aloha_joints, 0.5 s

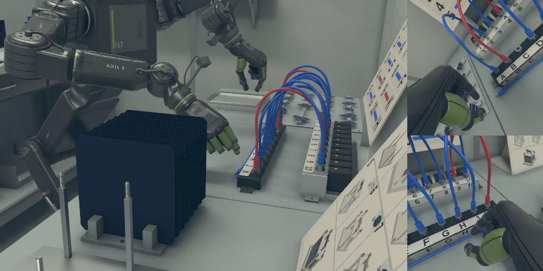R joints 74 54 -88 98 38 -43 107, 607 -209 49, 28 53 -80, 88 -47 0, 8, tips 15 31 124, 15 63 126, 6 43 74, -10 40 66, -22 39 59. L joints 115 15 -117 102 75 -85 98, 495 85 129, -8 24 -97, -96 -29 0, 7, tips 15 -31 124, 15 -63 126, 6 -43 74, -10 -40 66, -21 -39 60. Torso joints 371. Base. Camera 1102 -1060 391, -53 79 -31, 83 56 2
[2.008, 0.262, -2.045, 1.789, 1.313, -1.487, 1.711, 0.07, 0.015, -0.031, 0.124, 0.015, -0.063, 0.126, 0.006, -0.043, 0.074, -0.010, -0.040, 0.066, -0.021, -0.039, 0.060, 1.287, 0.935, -1.541, 1.714, 0.669, -0.756, 1.865, 0.08, 0.015, 0.031, 0.124, 0.015, 0.063, 0.126, 0.006, 0.043, 0.074, -0.010, 0.040, 0.066, -0.022, 0.039, 0.059, 0.371, 0.000, 0.000, 0.000]

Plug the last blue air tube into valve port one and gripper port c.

[2.007, 0.261, -2.046, 1.790, 1.311, -1.487, 1.713, 0.08, 0.015, -0.031, 0.124, 0.015, -0.062, 0.125, 0.006, -0.043, 0.074, -0.010, -0.040, 0.066, -0.021, -0.039, 0.060, 1.249, 0.867, -1.571, 1.604, 0.629, -0.687, 1.880, 0.08, 0.015, 0.031, 0.124, 0.015, 0.064, 0.125, 0.006, 0.043, 0.074, -0.010, 0.040, 0.066, -0.022, 0.039, 0.059, 0.372, 0.000, 0.000, 0.000]
